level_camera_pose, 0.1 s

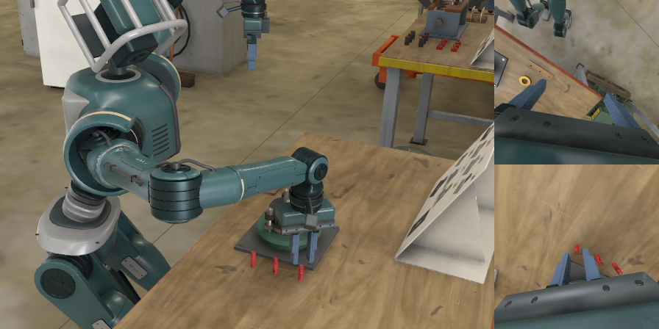R 129 760 1131, 0 100 0, -96 0 -26, 24. L 24 528 1747, 0 100 0, 4 0 100, 110. Base. Camera 822, 1 44 90, 100 -2 0
R532690533500600500404500474024 L506632687500600500504500600110 B500500500

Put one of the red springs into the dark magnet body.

R532692532
